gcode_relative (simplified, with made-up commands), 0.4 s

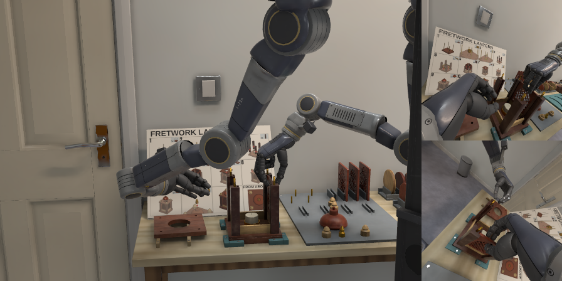R 427 -12 155, 0 0 -100, 49 87 0, 14, tips 15 32 124, 24 61 125, 6 61 125, -10 41 62, -22 39 58. L 502 167 146, -36 -79 -49, -83 51 -22, 11, tips 15 -34 124, 21 -60 126, 4 -60 125, -12 -60 122, -28 -62 109. Base. Camera -661 887 581, 82 -53 -21, -54 -84 -3

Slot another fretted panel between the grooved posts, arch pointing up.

T1 G91 G1 X3.6 Y-22.7 Z29.7
T1 M100 (ring) 0.0 0.0 1.7
T1 M100 (little) 0.3 0.0 1.1
T2 G91 G1 X0.0 Y0.0 Z0.0 A0.0 B0.0 C0.0 S10.5
